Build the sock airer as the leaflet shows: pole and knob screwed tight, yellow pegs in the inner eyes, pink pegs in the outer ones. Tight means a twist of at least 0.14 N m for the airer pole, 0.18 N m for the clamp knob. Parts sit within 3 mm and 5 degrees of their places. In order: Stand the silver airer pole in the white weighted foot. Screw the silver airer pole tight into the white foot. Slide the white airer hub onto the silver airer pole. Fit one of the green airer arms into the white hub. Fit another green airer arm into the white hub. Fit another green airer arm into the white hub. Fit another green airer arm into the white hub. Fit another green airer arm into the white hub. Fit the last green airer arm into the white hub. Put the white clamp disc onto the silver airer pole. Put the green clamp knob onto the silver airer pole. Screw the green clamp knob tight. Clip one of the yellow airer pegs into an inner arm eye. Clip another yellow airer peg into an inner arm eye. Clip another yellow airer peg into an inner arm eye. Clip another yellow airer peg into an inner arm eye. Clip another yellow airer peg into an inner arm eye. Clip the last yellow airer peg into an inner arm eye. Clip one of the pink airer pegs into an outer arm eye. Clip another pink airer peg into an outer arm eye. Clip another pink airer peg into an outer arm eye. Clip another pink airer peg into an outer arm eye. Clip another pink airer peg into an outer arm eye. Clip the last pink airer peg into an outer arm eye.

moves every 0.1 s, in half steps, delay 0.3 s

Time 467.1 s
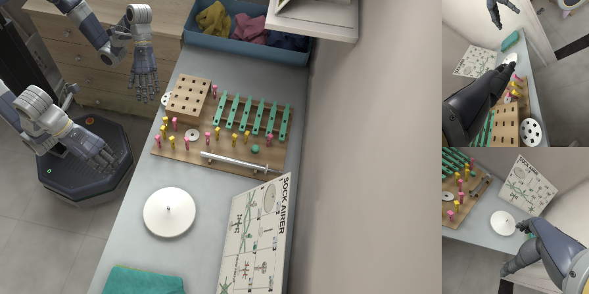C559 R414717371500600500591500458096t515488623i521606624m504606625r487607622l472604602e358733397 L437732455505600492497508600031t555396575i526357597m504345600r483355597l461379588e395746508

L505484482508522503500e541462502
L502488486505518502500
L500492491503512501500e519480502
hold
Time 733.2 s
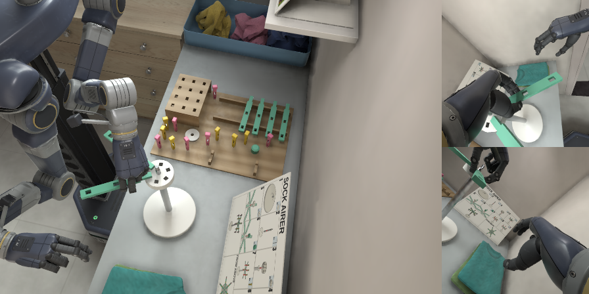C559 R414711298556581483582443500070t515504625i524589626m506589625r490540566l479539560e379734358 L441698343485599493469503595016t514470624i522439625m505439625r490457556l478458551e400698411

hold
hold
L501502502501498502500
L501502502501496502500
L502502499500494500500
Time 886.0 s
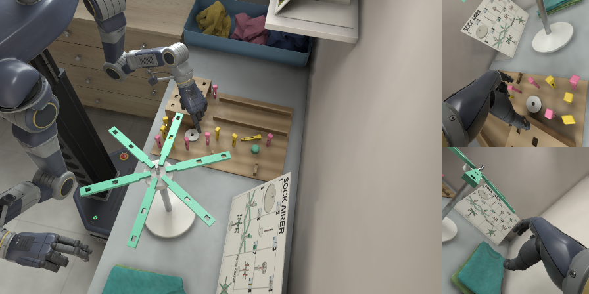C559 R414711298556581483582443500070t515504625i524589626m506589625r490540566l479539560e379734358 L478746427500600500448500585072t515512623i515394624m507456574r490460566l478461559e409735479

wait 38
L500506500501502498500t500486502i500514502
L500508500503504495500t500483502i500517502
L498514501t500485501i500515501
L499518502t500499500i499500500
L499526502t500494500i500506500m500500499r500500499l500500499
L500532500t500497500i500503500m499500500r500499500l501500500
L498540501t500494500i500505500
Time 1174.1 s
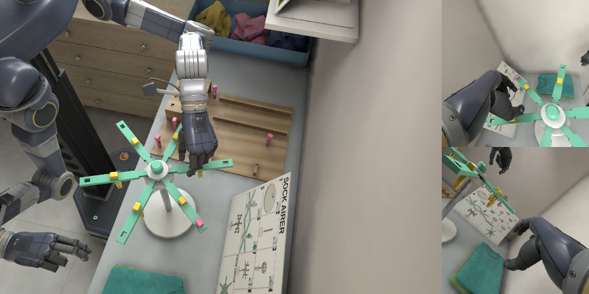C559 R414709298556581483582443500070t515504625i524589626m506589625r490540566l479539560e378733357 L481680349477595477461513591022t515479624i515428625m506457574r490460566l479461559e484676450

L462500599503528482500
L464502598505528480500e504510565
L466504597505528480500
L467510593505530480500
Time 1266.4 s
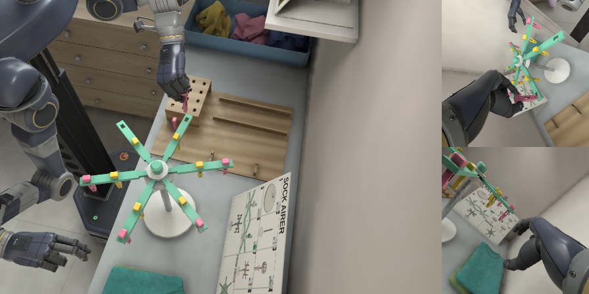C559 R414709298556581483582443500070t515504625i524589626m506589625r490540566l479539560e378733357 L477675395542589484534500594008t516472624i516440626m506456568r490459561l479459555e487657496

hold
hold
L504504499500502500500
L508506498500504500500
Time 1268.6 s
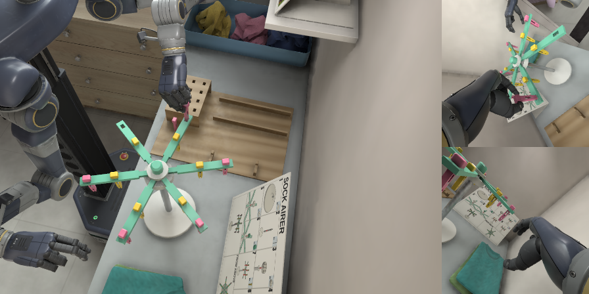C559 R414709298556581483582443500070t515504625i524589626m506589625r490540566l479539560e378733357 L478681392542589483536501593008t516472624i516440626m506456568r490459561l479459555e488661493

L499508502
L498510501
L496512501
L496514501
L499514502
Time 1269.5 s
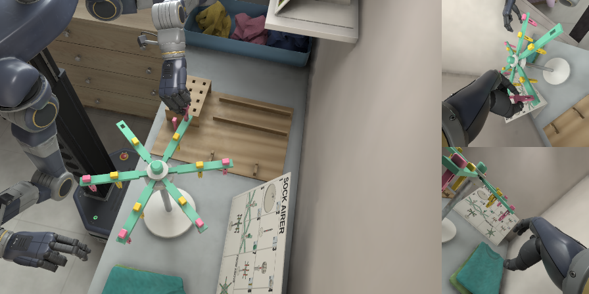C559 R414709298556581483582443500070t515504625i524589626m506589625r490540566l479539560e378733357 L478684392542589483536501593008t516472624i516440626m506456568r490459561l479459555e488663494

L498514501
L499512502
L498514501
L498514501
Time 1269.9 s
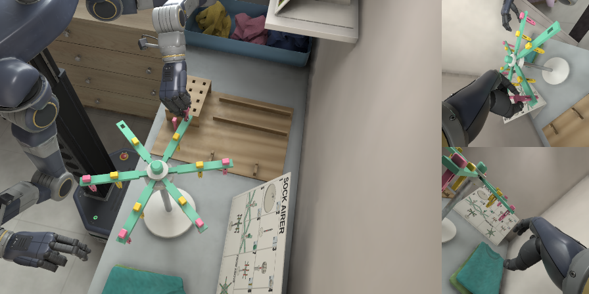C559 R414709298556581483582443500070t515504625i524589626m506589625r490540566l479539560e378733357 L478687392542589483536501593008t516472624i516440626m506456568r490459561l479459555e488664494

L498512501
L499512502
L499514502
L499514502
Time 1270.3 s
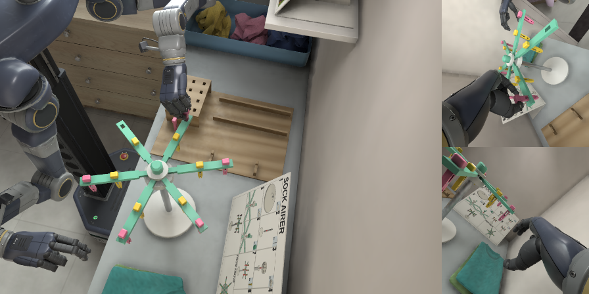C559 R414709298556581483582443500070t515504625i524589626m506589625r490540566l479539560e378733357 L477689392542589483537501593008t516472624i516440626m506456568r490459561l479459555e488665495

L498514501
L498514501
L496514501
L498510501
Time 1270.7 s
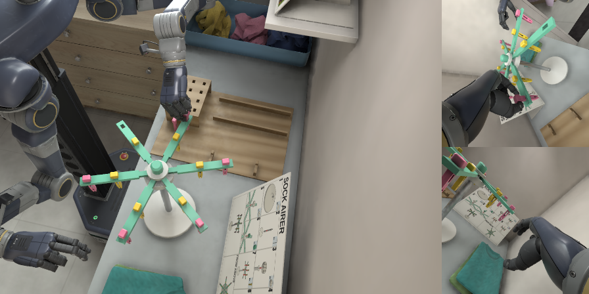C559 R414709298556581483582443500070t515504625i524589626m506589625r490540566l479539560e378733357 L477691392542589483536501593008t516472624i516440626m506456568r490459561l479459555e487667495

L498508501
L498508501
hold
L498506501
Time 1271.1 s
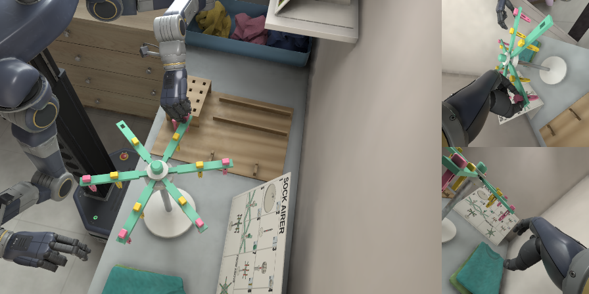C559 R414709298556581483582443500070t515504625i524589626m506589625r490540566l479539560e378733357 L477693392542589483536501593008t516472624i516440626m506456568r490459561l479459555e487668495

L498508501
L496508501
L499500502t501494499
hold
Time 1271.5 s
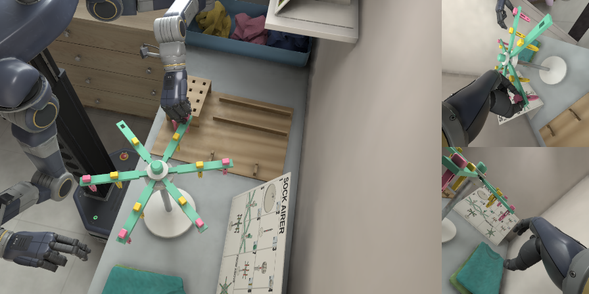C559 R414709298556581483582443500070t515504625i524589626m506589625r490540566l479539560e378733357 L477694392542589483536501593009t516472624i516440626m506456568r490459561l479459555e487669495

L500502500
hold
hold
hold
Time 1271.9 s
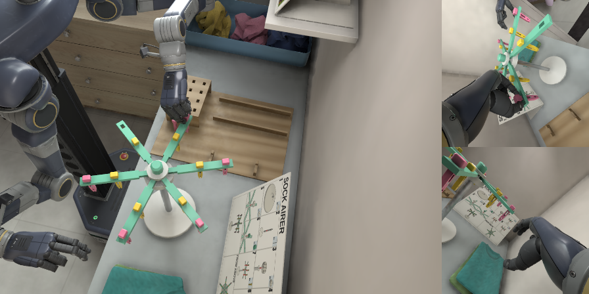C559 R414709298556581483582443500070t515504625i524589626m506589625r490540566l479539560e378733357 L477694392542589483536501593008t516471625i516440626m506456568r490459561l479459555e487669496

Lt500497499i500502499
Lt500499500i500501500
Lt500501500i500499500
Lt500503500i500497500
Lt500504500i500496500
Lt500507500i500490500m500500501r500500501l500500501
Lt499503500i499492500m500500504r500501503l500501503
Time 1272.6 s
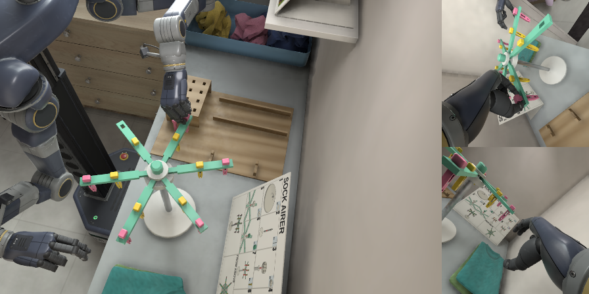C559 R414709298556581483582443500070t515504625i524589626m506589625r490540566l479539560e378733357 L477694392542589483536501593010t516472625i516439626m506456568r490459561l479459555e487669495

Lt499500500m500500505r500501504l500501503
Lm500500504l500501503
Li500500499r500500502
Lm500500501
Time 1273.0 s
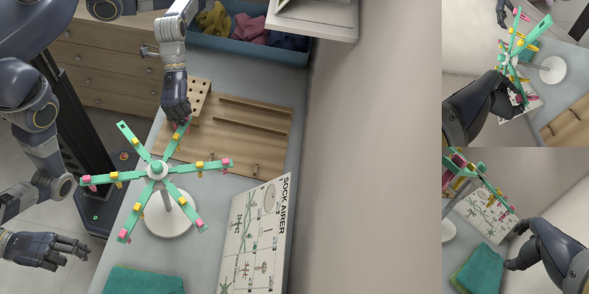C559 R414709298556581483582443500070t515504625i524589626m506589625r490540566l479539560e378733357 L477694392542589483536501593019t516478625i516431626m506457569r490459562l479460556e487669495

Li500501500m500500501r500500501
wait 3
L496488501
L495470504
L495454512501500502500
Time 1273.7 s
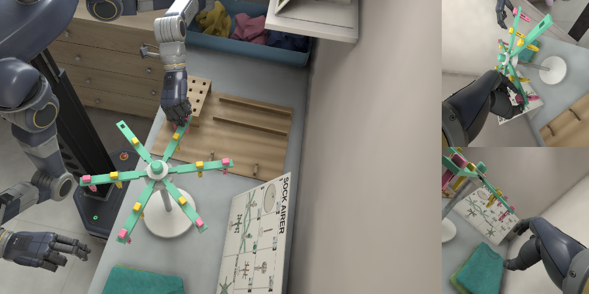C559 R414709298556581483582443500070t515504625i524589626m506589625r490540566l479539560e378733357 L477694392542589483536501593018t515476625i515430626m506457574r490460566l479461559e487669495

L495448524504500505500
L493464554506500513500
L491488582508500519500e477508565
R499500502 L488508595509498524500
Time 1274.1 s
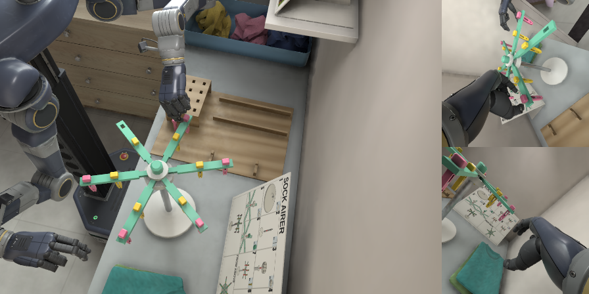C559 R414709298556581483582443500070t515504625i524589626m506589625r490540566l479539560e378733357 L477688393541589483537501593018t515476625i515430626m506457574r490460566l479461559e488666495

R499500502 L488524593510498526500
L486542575510498528500
L485560554513498532500e468544539
L488568543514498533500
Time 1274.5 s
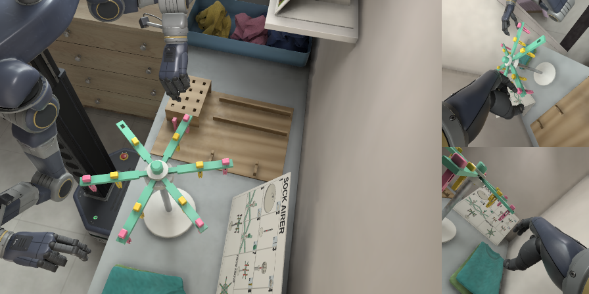C559 R414709298556581483582443500070t515504625i524589626m506589625r490540566l479539560e378733356 L474684408529595488536501593018t515476625i515430626m506457574r490460566l479461559e483667507

L490570536513500532500
L489572534513500530500
L489574534513498530500e472540519
L487576533513498530500
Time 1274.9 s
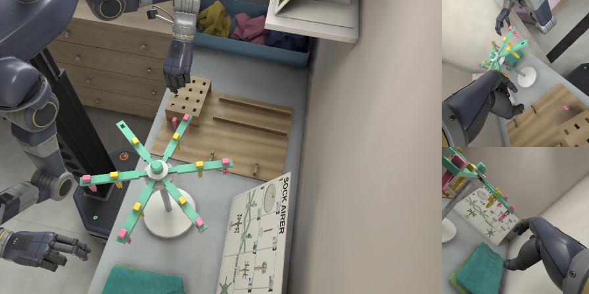C559 R414709298556581483582443500070t515504625i524589626m506589625r490540566l479539560e378732357 L471695422507600496534501594018t515476625i515430626m506457574r490460566l479461559e476677516

L486580531511498530500
L485588521509498524500e469544507
L485596513507498517500
L483598507506500513500
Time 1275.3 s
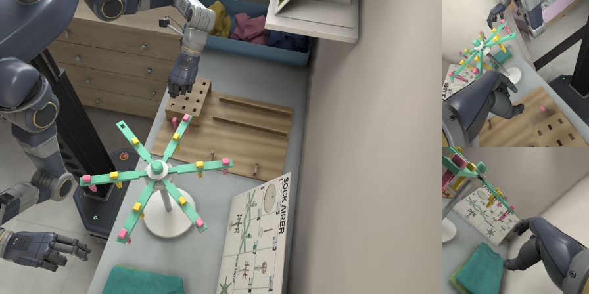C559 R414709298556581483582443500070t515504625i524589626m506589625r490540566l479539560e378733357 L468711430484599506534500594018t515476625i515430626m506457574r490460566l479461559e469687520

L485594504505500511500e474536497
L490588503504500507500
L496578501
L498558501
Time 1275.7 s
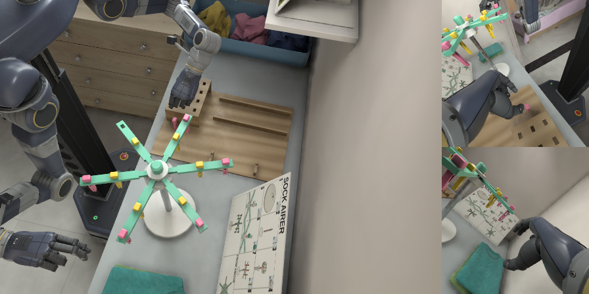C559 R414709298556581483582443500070t515504625i524589626m506589625r490540566l479539560e378733356 L464730433468594511533500595018t515476625i515430626m506457574r490460566l479461559e462698520

L498540501500500500500
L498522501
hold
hold
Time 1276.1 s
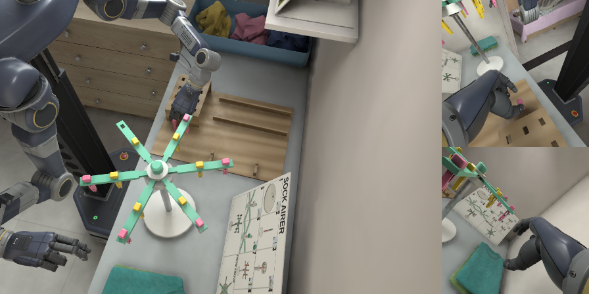C559 R414709298556581483582443500070t515504625i524589626m506589625r490540566l479539560e378733357 L463747433465593513533500595018t515476625i515430626m506457574r490460566l479461559e458704519

hold
L500506500500498500500e501496504
L502510499
L500514500500498500500
L499520498
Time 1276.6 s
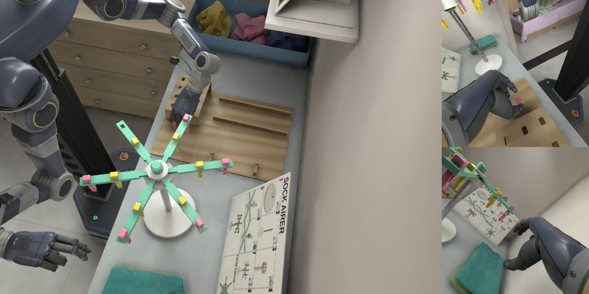C559 R414709298556581483582443500070t515504625i524589626m506589625r490540566l479539560e378733357 L463749433465593512532500595018t515476625i515430626m506457574r490460566l479461559e457705519

L499524498
L498524501
L498520501
L500518500
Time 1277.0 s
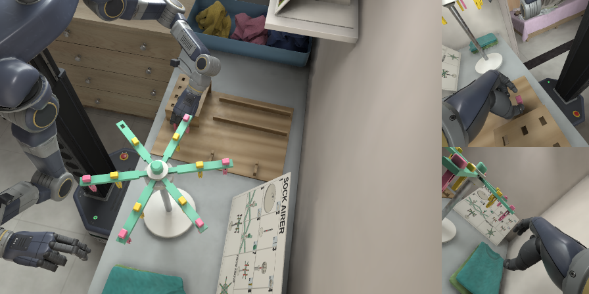C559 R414709298556581483582443500070t515504625i524589626m506589625r490540566l479539560e378733357 L463752433464593512531500595018t515476625i515430626m506457574r490460566l479461559e457705519

hold
hold
L498502501
hold
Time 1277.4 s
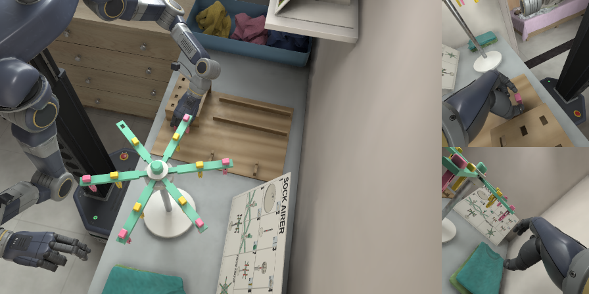C559 R414709298556581483582443500070t515504625i524589626m506589625r490540566l479539560e378733357 L463756433464593512531500595018t515476625i515430626m506457574r490460566l479461559e456707518

Lt500495500i500505500
L500504500t500494500i500506500
Lt500494500i500506500
Lt500495500i501506500
L498504501t500495500i501506500
Lt500499499i500502499
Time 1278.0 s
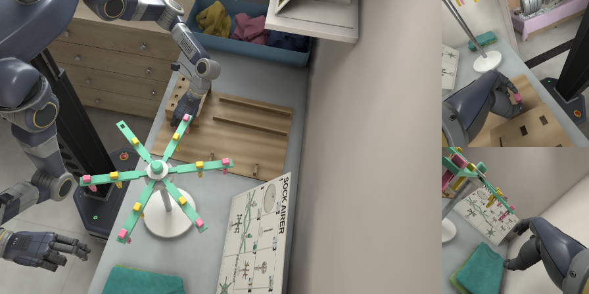C559 R414709298556581483582443500070t515504625i524589626m506589625r490540566l479539560e378733357 L463756433464593512531500595013t515473625i515434626m506457574r490460566l479461559e456707518

Lt500495498i500506498m500500499r500500499
Lt501492497i501508497m500500497r500500497l500500497
Li501507498
Lm500500497r500500497
